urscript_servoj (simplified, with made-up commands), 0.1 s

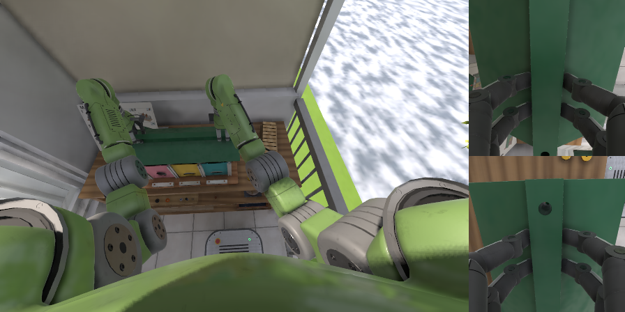R joints -25 17 59 34 126 140 -29, 562 25 306, 3 1 -100, -100 0 -3, 24, tips 18 -20 146, 18 20 145, -18 20 145, -18 -20 146. L joints 25 18 61 31 127 140 101, 561 421 308, 2 0 -100, -100 0 -2, 24, tips 19 20 145, 18 -20 146, -18 -20 146, -18 20 146. Torso joints 843. Base. Camera 102 -1 893, 50 -3 -87, -5 -100 0
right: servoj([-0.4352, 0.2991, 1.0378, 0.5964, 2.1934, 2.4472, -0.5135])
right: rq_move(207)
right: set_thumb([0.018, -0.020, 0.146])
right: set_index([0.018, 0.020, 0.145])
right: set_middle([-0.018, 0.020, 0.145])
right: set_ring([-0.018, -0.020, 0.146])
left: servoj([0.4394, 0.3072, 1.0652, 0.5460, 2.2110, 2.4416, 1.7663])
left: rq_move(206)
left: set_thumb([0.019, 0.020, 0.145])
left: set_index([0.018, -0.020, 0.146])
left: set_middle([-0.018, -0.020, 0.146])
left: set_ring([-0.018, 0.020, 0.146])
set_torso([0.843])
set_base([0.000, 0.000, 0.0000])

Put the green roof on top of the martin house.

right: servoj([-0.4391, 0.2885, 0.9968, 0.6294, 2.2214, 2.4054, -0.4780])
right: rq_move(237)
right: set_thumb([0.019, -0.002, 0.138])
right: set_index([0.018, -0.005, 0.135])
right: set_middle([-0.018, -0.007, 0.133])
right: set_ring([-0.018, 0.007, 0.134])
left: servoj([0.4389, 0.2916, 1.0258, 0.5879, 2.2394, 2.3976, 1.7971])
left: rq_move(236)
left: set_thumb([0.019, 0.004, 0.139])
left: set_index([0.019, 0.004, 0.136])
left: set_middle([-0.017, 0.005, 0.135])
left: set_ring([-0.017, -0.004, 0.136])
set_base([0.000, 0.000, -0.0003])
